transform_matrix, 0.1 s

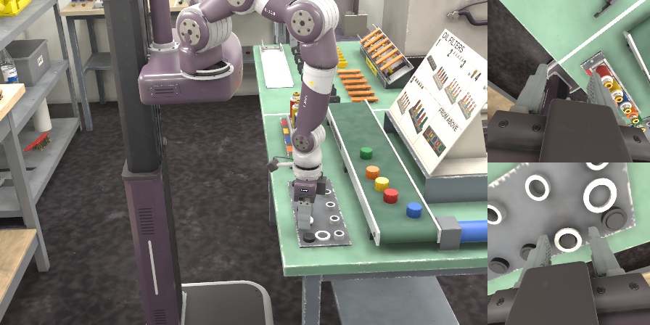R 287 -348 888, -1 1 -100, -27 -96 0, 53. L 321 409 1111, 1 1 -100, 64 -77 0, 57. Base. Camera 112 -1519 1683, 2 88 -47, 100 -4 -4
right matrix: 0.962 -0.273 -0.006 0.287 -0.273 -0.962 0.007 -0.348 -0.007 -0.005 -1.000 0.888; gripper: 0.053
left matrix: 0.768 0.640 0.006 0.321 0.640 -0.768 0.008 0.409 0.009 -0.003 -1.000 1.111; gripper: 0.057
base: 0.000 0.000 0.000

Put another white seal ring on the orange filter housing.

right matrix: 0.962 -0.273 -0.006 0.287 -0.273 -0.962 0.006 -0.348 -0.007 -0.004 -1.000 0.887; gripper: 0.017
left matrix: 0.768 0.640 0.005 0.321 0.640 -0.768 0.007 0.408 0.009 -0.002 -1.000 1.111
